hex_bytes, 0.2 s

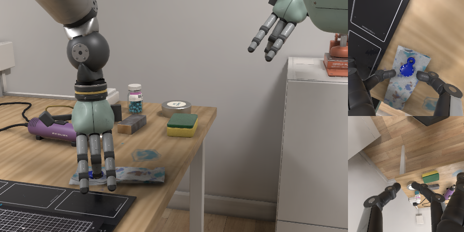R 243 169 1053, -32 93 19, -50 1 -87, 23, tips 0 -21 145, 23 102 129, 0 19 147, -23 103 129. L -151 355 746, 2 100 -9, -20 10 97, 40, tips 0 30 129, 23 -102 129, 0 -28 131, -23 -102 130. Camera 366, 0 31 95, 100 1 0

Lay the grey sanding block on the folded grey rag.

800800800800800800D228008008008008008008008008008008008008017FC7ED800800800B15800800800800800800800800800800800800
